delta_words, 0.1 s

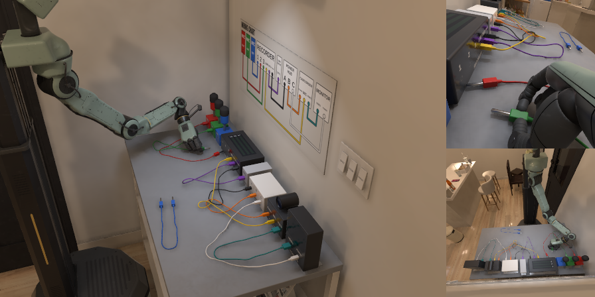R -126 1095 1783, 43 90 -8, 0 -9 -100, 1, tips 22 40 128, 28 68 131, 8 54 76, -14 52 68. Base. Camera 1894, -1 52 85, 100 1 0

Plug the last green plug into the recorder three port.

R up 1 near 1 tipaway 0 close 1t502517492i500484491m500500500r500500500
